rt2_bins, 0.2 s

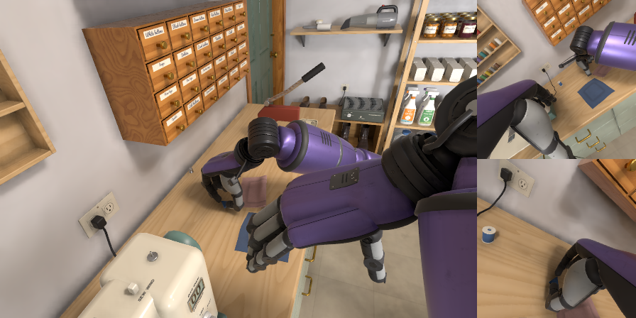R 1143 -290 894, 2 0 -100, 95 -31 2, 12, tips 29 54 196, 30 107 198, 11 77 112, -18 73 101, -38 72 92. L 805 -16 1104, 0 0 -100, -100 0 0, 168, tips 26 19 216, 37 -182 218, 7 -183 219, -22 -184 213, -49 -181 180. Camera 796 311 1538, 35 -75 -56, -93 -37 -8

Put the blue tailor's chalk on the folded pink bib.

0 127 127 136 128 128 128 255 128 128 128 128 128 128 128 128 128 128 128 128 128 128 128 128 128 128 128 128 128 0 128 128 128 128 128 128 128 128 128 128 128 128 128 128 128
